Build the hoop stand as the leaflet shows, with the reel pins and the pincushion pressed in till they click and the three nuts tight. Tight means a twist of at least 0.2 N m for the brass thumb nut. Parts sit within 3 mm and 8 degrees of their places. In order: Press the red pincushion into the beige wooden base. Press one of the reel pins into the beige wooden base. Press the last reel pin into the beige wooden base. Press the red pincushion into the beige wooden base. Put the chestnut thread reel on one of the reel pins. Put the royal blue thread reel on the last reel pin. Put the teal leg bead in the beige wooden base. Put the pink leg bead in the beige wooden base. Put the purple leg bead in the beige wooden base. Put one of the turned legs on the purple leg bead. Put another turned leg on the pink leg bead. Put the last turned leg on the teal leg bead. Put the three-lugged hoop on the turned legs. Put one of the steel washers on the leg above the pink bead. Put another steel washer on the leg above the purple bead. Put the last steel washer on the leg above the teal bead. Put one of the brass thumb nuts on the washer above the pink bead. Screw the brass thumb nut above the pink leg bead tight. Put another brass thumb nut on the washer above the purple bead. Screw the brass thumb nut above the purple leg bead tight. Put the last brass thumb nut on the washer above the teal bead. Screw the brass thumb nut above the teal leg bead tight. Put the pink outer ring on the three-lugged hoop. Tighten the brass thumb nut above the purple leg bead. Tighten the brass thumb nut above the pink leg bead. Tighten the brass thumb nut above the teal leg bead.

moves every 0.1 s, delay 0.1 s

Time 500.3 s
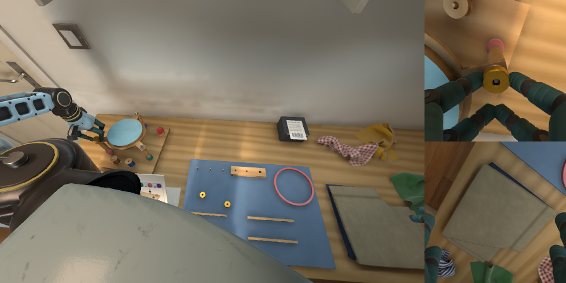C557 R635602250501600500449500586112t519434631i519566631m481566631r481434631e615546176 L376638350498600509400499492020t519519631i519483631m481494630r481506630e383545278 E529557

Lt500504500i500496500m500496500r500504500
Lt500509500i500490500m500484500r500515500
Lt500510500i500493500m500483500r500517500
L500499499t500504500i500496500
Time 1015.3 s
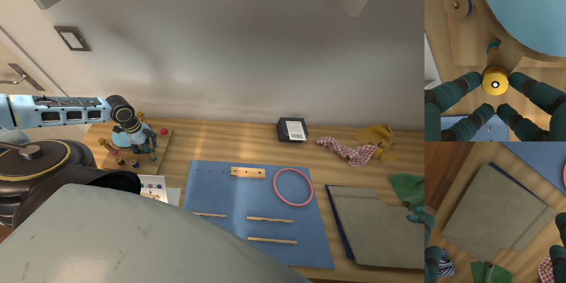C557 R635604250500600500449500586112t519434631i519566631m481566631r481434631e614543176 L435641335509600498520500598025t518520631i519480631m481492631r481509631e386544289 E529557

L499500495500528500500t500491497i500513496m500511494r500489494
L500500497500519500500m500510494r500490494
L500500498500510500500t500497498i500505498m500499498r500501498
L500499498500505500500t500504500i500497500m500486501r500514501
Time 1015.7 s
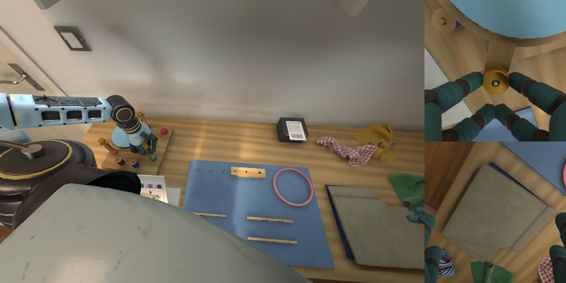C557 R635604250500600500449500586112t519434631i519566631m481566631r481434631e614543176 L435641333508600495551500586021t518519631i519481631m481494630r481506630e386543289 E529557

Lt500506500i500494500m500481501r500518501
Lt500506501i500494501
Lr500509500
Li500498500
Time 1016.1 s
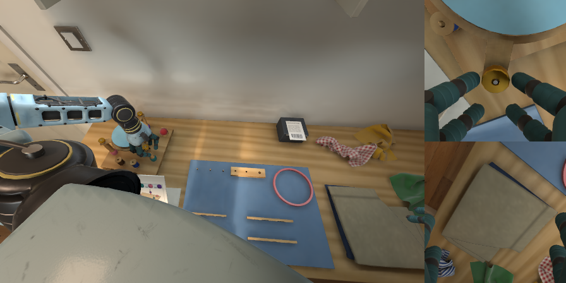C557 R635604250500600500449500586112t519434631i519566631m481566631r481434631e614543176 L435640333508600495555500584031t518524631i519477631m481479631r481521631e386543290 E529557

hold
L499500500501498500500t500499500
L499500501501495500500i500501500
L499500501500491500500
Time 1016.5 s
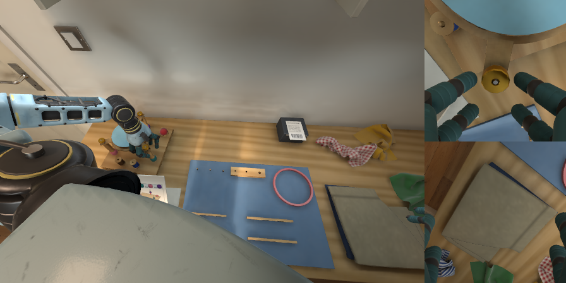C557 R635604250500600500449500586112t519434631i519566631m481566631r481434631e614543176 L435640333508600495554500584034t518525631i519475631m481475631r481525631e386543290 E529557

L499500501500487499500
L500500501500485499500
L500500501500483500500
L500500501500483500500
